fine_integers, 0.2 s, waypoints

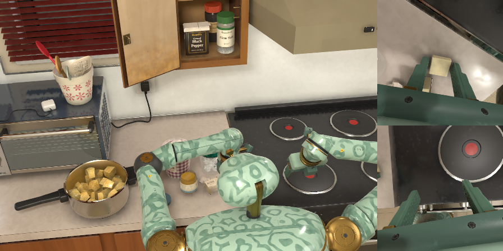R 417 -214 130, 47 6 -88, 12 -99 0, 73. L 503 4 13, 0 0 -100, -95 -30 0, 38. Camera -713 206 1175, 81 -4 -59, -8 -100 -4
41730,-21437,13001,-30133,-1840,-7565,7309,50256,390,1277,25329,-18559,2,3832

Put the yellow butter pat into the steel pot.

41721,-21429,13006,-30133,-1841,-7567,7308,50290,365,1317,25331,-18566,22,3532
